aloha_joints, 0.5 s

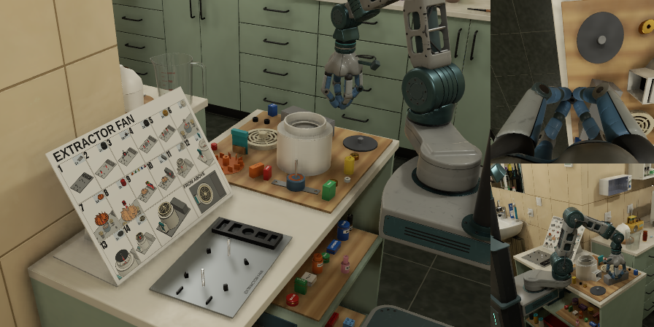R joints 56 -29 11 117 0 52 -69, 449 -293 99, 1 -1 -100, 75 66 0, 12, tips 0 -15 157, 15 0 157, 0 16 157, -16 0 157. Torso joints 523. Base. Camera -175 1286 797, 46 -75 -47, -86 -51 -1
[0.985, -0.507, 0.184, 2.042, 0.004, 0.904, -1.206, 0.08, 0.000, -0.015, 0.157, 0.015, 0.000, 0.157, 0.000, 0.016, 0.157, -0.016, 0.000, 0.157, 0.523, 0.000, 0.000, 0.000]

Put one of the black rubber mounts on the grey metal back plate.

[0.902, -0.580, -0.132, 2.157, -0.004, 1.113, -1.044, 0.00, 0.000, -0.007, 0.153, 0.000, 0.000, 0.149, 0.000, 0.001, 0.149, -0.002, 0.000, 0.149, 0.523, 0.000, 0.000, 0.000]
